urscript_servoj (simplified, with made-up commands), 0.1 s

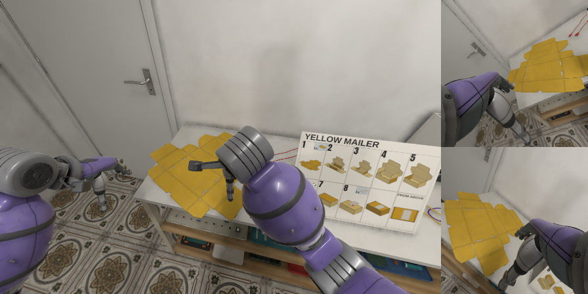R joints 55 6 -43 122 2 -115 44, 447 -2 985, 0 0 -100, 100 0 0, 96, tips 15 -12 123, 21 106 124, 4 106 125, -13 107 122. L joints 22 31 18 134 36 -99 10, 402 315 969, 0 0 -100, -100 0 0, 96, tips 15 12 123, 21 -106 124, 4 -106 125, -13 -107 122. Torso joints 467. Base. Camera 153 6 1362, 74 6 -67, 8 -100 0
right: servoj([0.9618, 0.1077, -0.7508, 2.1234, 0.0409, -2.0049, 0.7738])
right: rq_move(0)
right: set_thumb([0.015, -0.012, 0.123])
right: set_index([0.021, 0.106, 0.124])
right: set_middle([0.004, 0.106, 0.125])
right: set_ring([-0.013, 0.107, 0.122])
left: servoj([0.3846, 0.5446, 0.3166, 2.3360, 0.6288, -1.7329, 0.1696])
left: rq_move(0)
left: set_thumb([0.015, 0.012, 0.123])
left: set_index([0.021, -0.106, 0.124])
left: set_middle([0.004, -0.106, 0.125])
left: set_ring([-0.013, -0.107, 0.122])
set_torso([0.467])
set_base([0.000, 0.000, 0.0000])

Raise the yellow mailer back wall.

right: servoj([0.9627, 0.1070, -0.7512, 2.1214, 0.0408, -2.0046, 0.7737])
left: servoj([0.3846, 0.5443, 0.3169, 2.3344, 0.6293, -1.7316, 0.1688])
set_base([0.007, 0.035, -0.0254])
